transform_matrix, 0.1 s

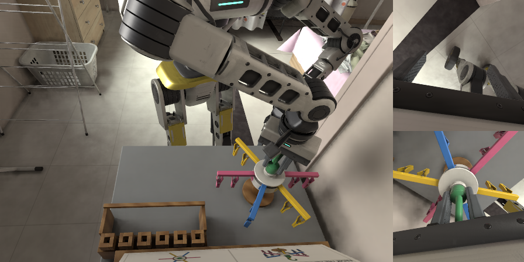R 459 -35 945, 0 0 -100, -86 -51 0, 27. L 218 251 642, 0 0 -100, 26 -97 0, 110. Base. Camera 642 -372 1405, -57 34 -74, 43 90 7
right matrix: 0.508 -0.862 -0.005 0.459 -0.862 -0.508 0.003 -0.035 -0.005 0.003 -1.000 0.945; gripper: 0.027
left matrix: 0.966 0.259 0.002 0.218 0.259 -0.966 -0.001 0.251 0.001 0.001 -1.000 0.642; gripper: 0.110
base: 0.000 0.000 0.000

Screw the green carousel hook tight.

right matrix: 0.432 -0.902 -0.004 0.460 -0.902 -0.432 0.004 -0.036 -0.005 0.002 -1.000 0.944; gripper: 0.021
left matrix: 0.966 0.258 0.001 0.219 0.258 -0.966 -0.001 0.250 0.001 0.001 -1.000 0.642
